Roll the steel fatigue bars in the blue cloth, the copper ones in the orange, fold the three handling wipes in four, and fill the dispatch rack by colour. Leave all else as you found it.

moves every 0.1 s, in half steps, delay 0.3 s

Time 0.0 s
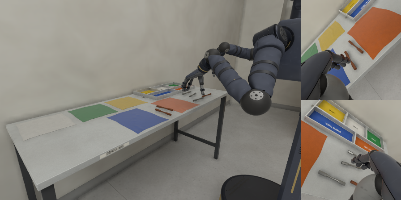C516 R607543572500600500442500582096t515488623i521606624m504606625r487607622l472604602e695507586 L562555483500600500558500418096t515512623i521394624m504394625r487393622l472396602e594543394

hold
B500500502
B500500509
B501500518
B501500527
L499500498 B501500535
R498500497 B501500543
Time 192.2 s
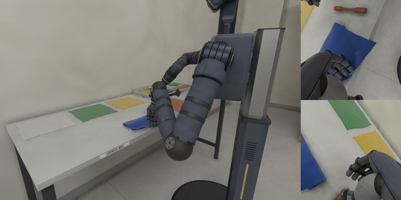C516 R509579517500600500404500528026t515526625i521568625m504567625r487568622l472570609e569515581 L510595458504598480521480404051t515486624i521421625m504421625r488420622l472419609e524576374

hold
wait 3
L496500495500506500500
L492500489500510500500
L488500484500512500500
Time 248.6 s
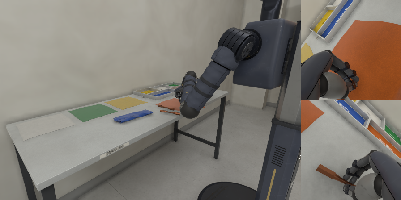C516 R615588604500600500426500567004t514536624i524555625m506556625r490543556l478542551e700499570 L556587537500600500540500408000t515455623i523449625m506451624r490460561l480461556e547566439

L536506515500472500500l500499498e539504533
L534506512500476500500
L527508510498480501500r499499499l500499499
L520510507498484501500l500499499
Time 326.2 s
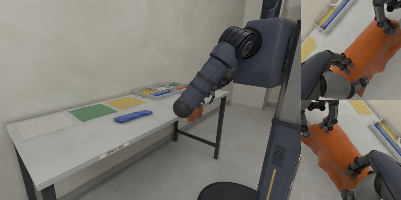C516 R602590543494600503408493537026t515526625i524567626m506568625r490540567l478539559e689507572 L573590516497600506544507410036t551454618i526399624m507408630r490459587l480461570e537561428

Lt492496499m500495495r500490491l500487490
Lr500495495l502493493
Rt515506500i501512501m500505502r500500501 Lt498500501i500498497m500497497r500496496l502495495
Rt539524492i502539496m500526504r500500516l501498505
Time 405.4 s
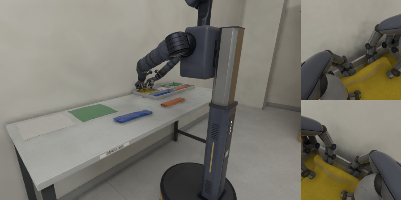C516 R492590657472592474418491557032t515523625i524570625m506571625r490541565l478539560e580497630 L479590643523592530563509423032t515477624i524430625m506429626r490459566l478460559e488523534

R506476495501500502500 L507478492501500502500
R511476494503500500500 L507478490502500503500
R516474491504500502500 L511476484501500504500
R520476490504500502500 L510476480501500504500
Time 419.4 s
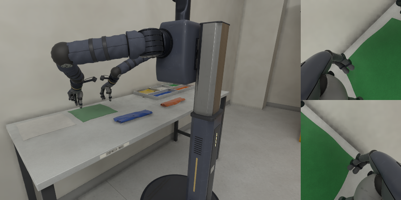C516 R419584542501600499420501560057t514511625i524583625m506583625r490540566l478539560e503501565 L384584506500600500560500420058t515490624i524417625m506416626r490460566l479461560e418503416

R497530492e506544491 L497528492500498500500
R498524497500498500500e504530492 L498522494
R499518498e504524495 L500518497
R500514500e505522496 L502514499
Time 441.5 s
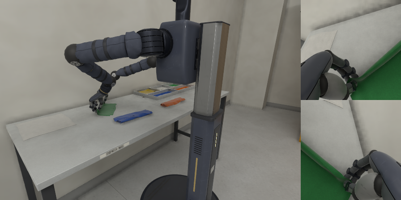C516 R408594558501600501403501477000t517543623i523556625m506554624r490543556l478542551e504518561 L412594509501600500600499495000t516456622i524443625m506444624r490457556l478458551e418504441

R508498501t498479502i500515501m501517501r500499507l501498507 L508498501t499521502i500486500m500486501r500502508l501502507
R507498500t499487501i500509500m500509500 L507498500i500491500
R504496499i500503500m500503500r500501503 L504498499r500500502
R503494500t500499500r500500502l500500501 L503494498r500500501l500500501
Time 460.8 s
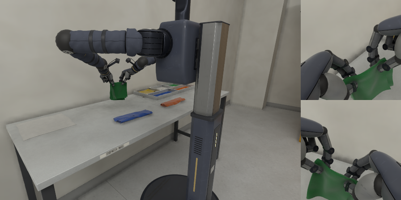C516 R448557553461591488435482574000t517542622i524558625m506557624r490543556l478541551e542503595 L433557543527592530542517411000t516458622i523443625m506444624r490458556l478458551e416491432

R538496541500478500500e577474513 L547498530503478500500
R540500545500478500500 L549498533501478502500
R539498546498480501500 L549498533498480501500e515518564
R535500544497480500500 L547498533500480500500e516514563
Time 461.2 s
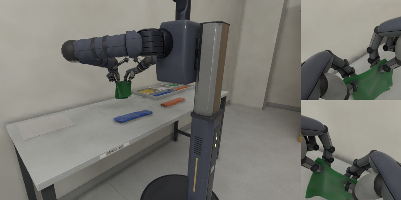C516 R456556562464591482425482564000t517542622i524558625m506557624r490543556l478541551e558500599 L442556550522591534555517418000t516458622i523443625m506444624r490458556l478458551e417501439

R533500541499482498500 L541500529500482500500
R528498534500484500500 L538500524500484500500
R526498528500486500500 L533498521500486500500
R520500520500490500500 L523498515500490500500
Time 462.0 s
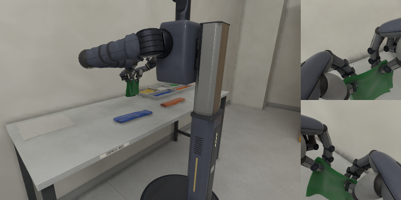C516 R470556577469591473411483542000t517542622i524558625m506556624r490543556l478541551e580491600 L460556562512591539574517435000t516458622i523443625m506444624r490458556l478458551e424509461

hold
hold
hold
hold
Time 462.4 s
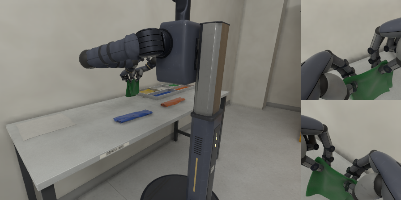C516 R470556577470591473411483542000t517542622i524558625m506556624r490543556l478541551e580491600 L460556562512591539574517435000t516458622i523443625m506444624r490458556l478458551e424509462

hold
B500500496
B500500490
B500500483
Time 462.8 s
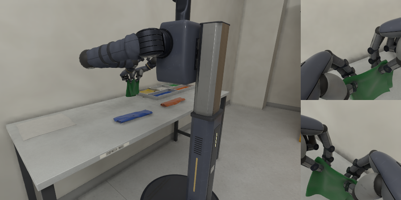C516 R470556577470591473411483542000t517542622i524558625m506556624r490543556l478541551e580491600 L460556562512591539574517435000t516458622i523443625m506444624r490458556l478458551e424509462

B500500476
R502500503 L503500500 B500500470
B500500464
B500500458
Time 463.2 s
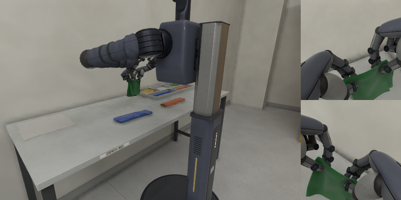C516 R473556579469591474412483544000t517542622i524558625m506556624r490543556l478541551e584491599 L462556564514591538573517433000t516458622i523443625m506444624r490458556l478458551e424509465

R503498500 B500500452
B500500447
B500500442
R503500500 B500500438
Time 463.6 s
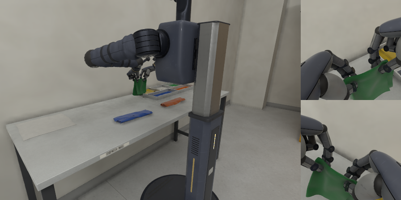C516 R486556586466591477417483553000t517542622i524558625m506556624r490543556l478541551e598491594 L474556573518591537565517426000t516458622i523443625m506444624r490458556l478458551e425509478

L500500500 B500500433
B500500429
L502498499 B500500425
B500500423
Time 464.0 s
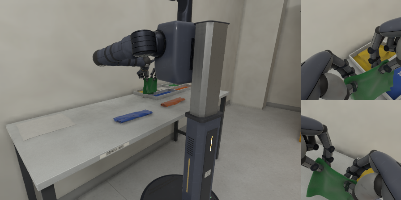C516 R508556595463591483428483567000t517542622i524558625m506556624r490543556l478541551e620491584 L494556584524591533551517416000t516458622i523443625m506444624r490458556l478458551e430509499

B500500420
B500500418
B500500416
B500500416
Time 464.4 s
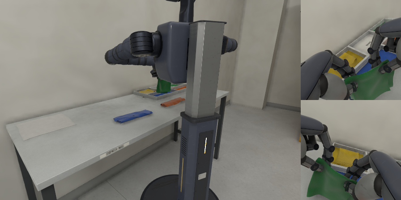C516 R539556601460591492444483581000t517542622i524558625m506557624r490543556l478541551e645491564 L522556593530591527531517407000t516458622i523443625m506444624r490458556l478458551e441509525

B500500415
R502498499 B500500415
B500500415
B500500416
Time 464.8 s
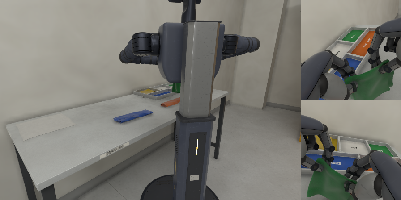C516 R573556599459591502466483593000t516542622i524558625m506557624r490543556l478541551e667491537 L555556595536591519507517402000t516458622i523443625m506444624r490458556l478458551e460509549

B500500418
R500500500 B500500421
B500500423
B500500426
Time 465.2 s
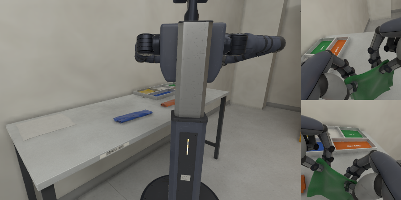C516 R607556588461591512491483598000t516542622i524558625m506557624r490543556l478541551e682491504 L589556589540591509482517403000t516458622i523443625m506444624r490458556l478458551e485509569

B500500430
B500500434
B500500438
B500500443
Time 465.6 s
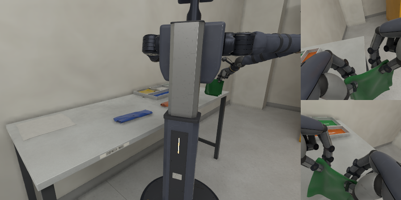C516 R634556570465591521514483597000t516542622i524558625m506557624r490543556l478541551e688491471 L617556576541591499460517410000t516458622i523443625m506444624r490458556l478458551e511509581

B500500448
R498500501 L497500502 B500500454
B500500460
B500500466
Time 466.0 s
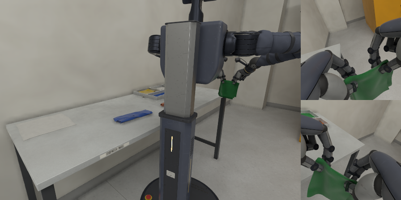C516 R653556552470591527532483593000t516542622i524558625m506557624r490543556l478541551e687491445 L637556561540591492443517419000t516458622i523443625m506444624r490458556l478458551e534509586

B500500471
B500500478
R498498501 B500500485
L497500502 B500500492
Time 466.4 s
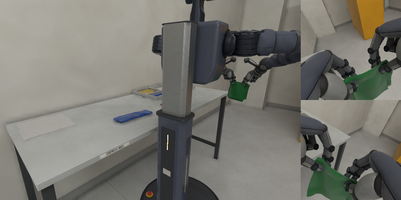C516 R663556538473591531544483588000t516542622i524558625m506557624r490543556l478541551e684491428 L649556549538591487434517427000t516458622i523443625m506444624r490458556l478458551e549509586

B501500497
B505500500
B512500500
B519500500
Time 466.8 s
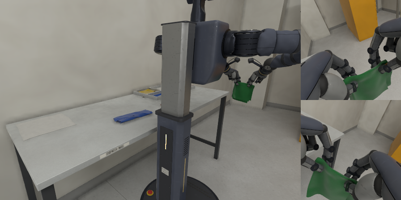C516 R667556532475591532548483586000t516542622i524558625m506557624r490543556l478541551e682491421 L653556544538591485430517431000t516458622i523443625m506444624r490458556l478458551e555509586

B526500501
B533500501
B540500500
B546500500
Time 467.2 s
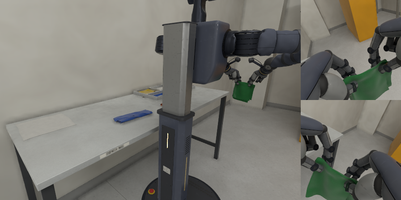C516 R670556535475591533548482586000t516542622i524558625m506557624r490543556l478541551e685491424 L655556547538591485430518431000t516458622i523443625m506444624r490458556l478458551e559509590

B551500500
B556500500
B560500500
B564500501
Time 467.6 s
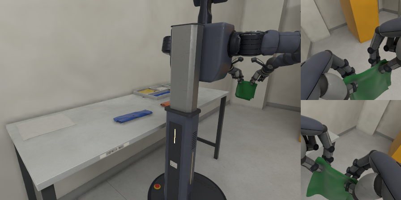C516 R681556548475591532548483586000t516542622i524558625m506557624r490543556l478541551e696491437 L667556559538591485430518431000t516458622i523443625m506444624r490458556l478458551e570509602

L500500503 B567500501
B569500500
B571500500
B572500500
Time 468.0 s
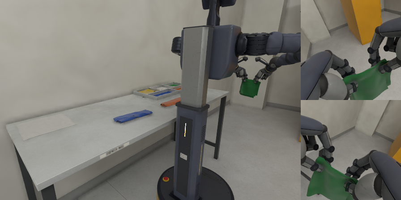C516 R699556567475591532548483586000t516542622i524558625m506557624r490543556l478541551e714491456 L685556578538591485430517430000t516458622i523443625m506444624r490458556l478458551e587509621

B572500500
R500500500 B572500500
B571500500
B569500500
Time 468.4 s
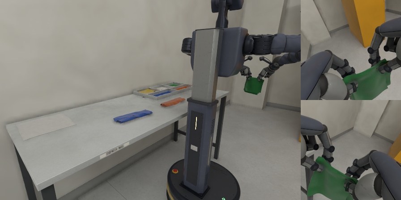C516 R720556590475591532548483586000t516542622i524558625m506557624r490543556l478541551e735491478 L706556601538591485430517430000t516458622i523443625m506444624r490458556l478458551e608509643

B566500501
B563500501
B559500500
B554500500
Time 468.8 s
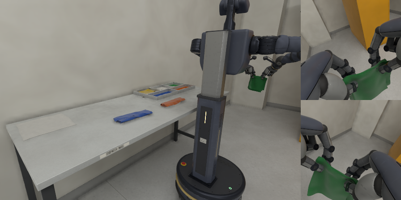C516 R741556613475591532548483586000t516542622i524558625m506557624r490543556l478541551e756491501 L727556624538591485430517430000t516458622i523443625m506444624r490458556l478458551e629509666

B549500500
B544500500
B538500500
B531500500
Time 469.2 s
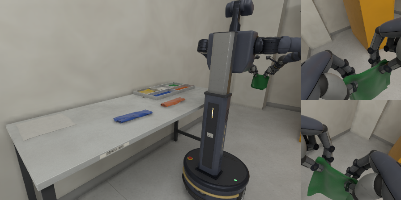C516 R759557632475591532548483586000t516542622i524558625m506557624r490543556l478541551e774491520 L745556643538591485430517430000t516458622i523443625m506444624r490458556l478458551e647509685

B524500500
B517500500
B510500500
B504500501
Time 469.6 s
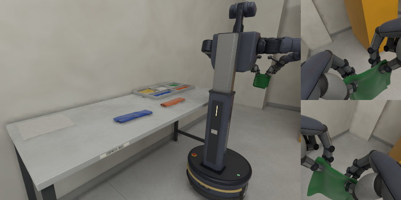C516 R770557644475591532548483586000t516542622i524558625m506557624r490543556l478541551e785491532 L756556656538591485430517430000t516458622i523443625m506444624r490458556l478458551e658509697

B500500505
B499500511
B500500519
B500500527
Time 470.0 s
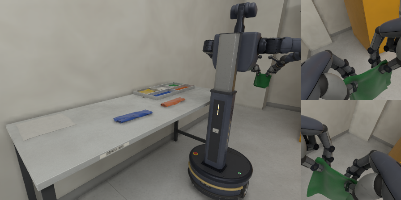C516 R774557648475591532548483586000t516542622i524558625m506557624r490543556l478541551e789491536 L759556659538591485430517430000t516458622i523443625m506444624r490458556l478458551e662509701

L498502504 B500500534
R500500503 B500500540
B500500546
B500500552
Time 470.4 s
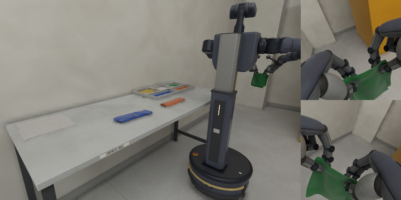C516 R770556654473591531543483588000t516542622i524558625m506557624r490543556l478541551e791491543 L755556664539591487434517427000t516458622i523443625m506444624r490458556l478458551e655509701

B500500557
R498500501 L497500502 B500500562
R498500501500498500500 B500500567
B500500572
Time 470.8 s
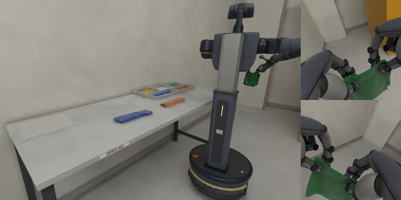C516 R758556669469591527531483594000t516542622i524558625m506557624r490543556l478541551e794491562 L742556677540591492445517418000t516458622i523442625m506444624r490458556l478458551e638509700

B500500575
B500500578
B500500581
R500498500 B500500583
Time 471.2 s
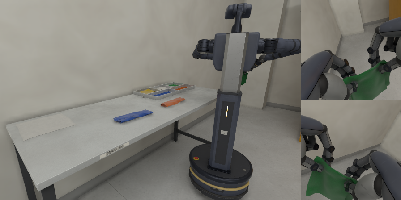C516 R738557688464591520511483598000t516542622i524558625m506556624r490543556l478541551e794491591 L720556693541591501462517409000t516458622i523443625m506444624r490458556l478458551e614509694

L497498500500498500500 B500500584
B500500584
B500500584
B500500583
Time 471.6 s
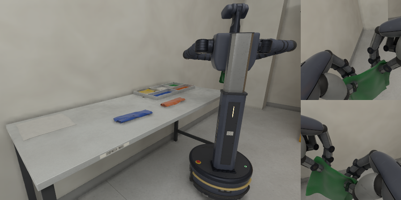C516 R709556705460591511487483598000t516542622i524558625m506556624r490543556l478541551e787491624 L690556705539591510485517403000t516458622i523443625m506444624r490458556l478458551e587509681

B500500582
B500500580
B500500578
B500500574
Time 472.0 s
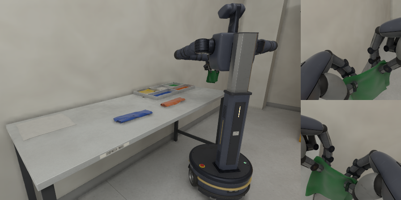C516 R675556714459591500463483591000t517542622i524558625m506556624r490543556l478541551e771491656 L657556710535591520511517402000t516458622i523443625m506444624r490458556l478458551e563510661

B500500570
B500500566
B500500561
L500500500 B500500556
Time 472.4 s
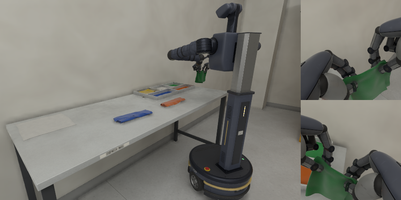C516 R642556715460591491442483580000t517542622i524558625m506556624r490543556l478541551e749491681 L626556707530591528534517407000t516458622i523443625m506444624r490458556l478458551e546510637

R503500500 B500500550
B500500544
B500500537
R503498500 L503500500 B500500531
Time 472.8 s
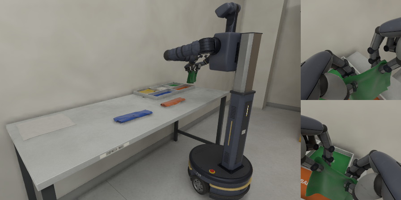C516 R617556710463591483428483568000t517542622i524558625m506556624r490543556l478541551e728491697 L602556699524591533550517415000t516458622i523443625m506444624r490458556l478458551e537510616

B500500524
R504500502 B500500517
R504500502500502500500 L502498499500502500500 B500500510
hold
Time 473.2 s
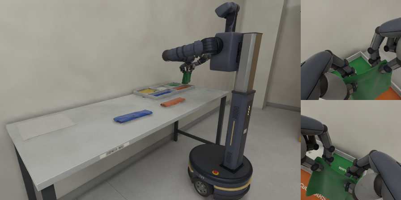C516 R601556705465591479421483559000t517542622i524558625m506556624r490543556l478541551e714491705 L588556692520591536560517422000t516458622i523443625m506444624r490458556l478458551e534510602

L500498500
hold
hold
hold
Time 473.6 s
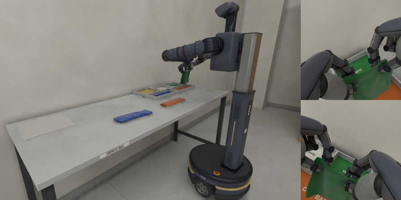C516 R597556703466591478419483556000t517542622i524558625m506556624r490543556l478541551e710491707 L585556690519591536562517424000t516458622i523442625m506444624r490458556l478458551e533510597

hold
L500500500
R500500500
R498508501 L497508500
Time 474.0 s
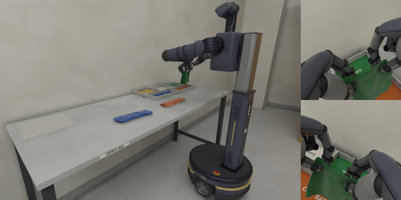C516 R597556703465591478419483557000t517542622i524558625m506556624r490543556l478541551e710491707 L585556690519591536562517424000t516458622i523443625m506444624r490458556l478458551e533510598

R497518500 L497520500
R496526501 L496528501
R495530504 L494530502
R496532505 L492532503
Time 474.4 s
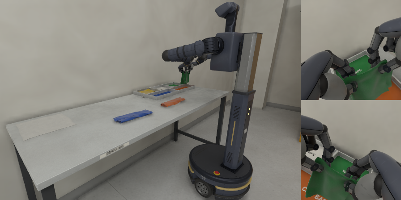C516 R597557703465591478419483557000t517542622i524558625m506556624r490543556l478541551e710491707 L585557690519591536562517423000t516458622i523443625m506444624r490458556l478458551e533510598

R496534505 L492534503
R495532506 L492532503e503512498
R494528505 L491528504e502508499
R492524509 L489524508e502508499
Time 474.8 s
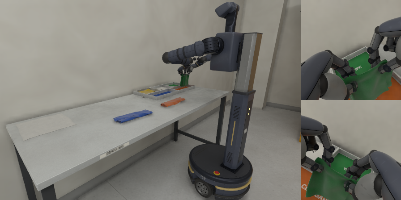C516 R596563704466591478419483557000t517542622i524558625m506556624r490543556l478541551e708495707 L584563691519591536562517423000t516458622i523443625m506444624r490458556l478458551e534514597

R490522510 L487522510
R485518513 L484520512
R483518517 L481520514
R481518521 L479518518499500498500
